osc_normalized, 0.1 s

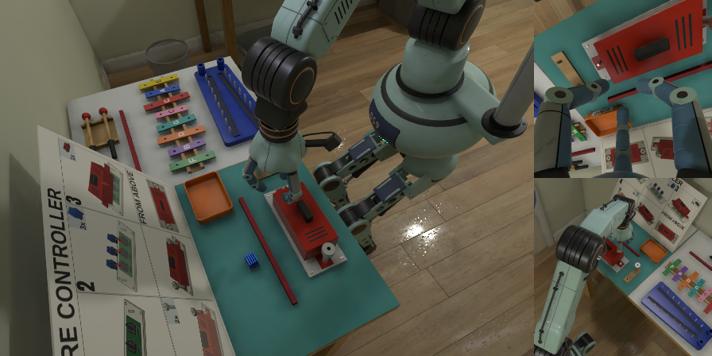R 441 218 903, 0 0 -100, 73 69 -1, 40, tips 0 -28 146, 24 13 146, -25 14 147. Camera 573 555 1420, -19 -56 -81, -94 33 -1

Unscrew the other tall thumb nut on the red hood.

[-0.009, 0.045, 0.003, -0.002, 0.001, -0.240, 0.43, 0.000, 0.000, 0.000, 0.000, 0.000, 0.000, 0.000, 0.000, 0.000]
